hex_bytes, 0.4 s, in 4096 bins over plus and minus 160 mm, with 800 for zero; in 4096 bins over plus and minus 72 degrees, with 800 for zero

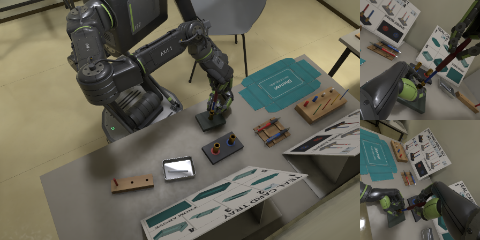R 147 700 581, 0 100 -9, 93 -3 -36, 5, tips 15 34 124, 24 53 125, 5 55 125, -10 43 56, -22 42 51. L 148 832 584, -56 31 -76, -80 0 59, 7, tips 15 -31 124, 15 -62 126, 7 -44 74, -10 -41 65, -22 -39 60. Base. Camera 1640, 2 84 54, 100 -3 0

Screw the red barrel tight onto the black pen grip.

80A802870800800800FFF800800800800800800800800800800800800800800800800800800800800800ECA800800800800800800800800800800800800800800800800800800
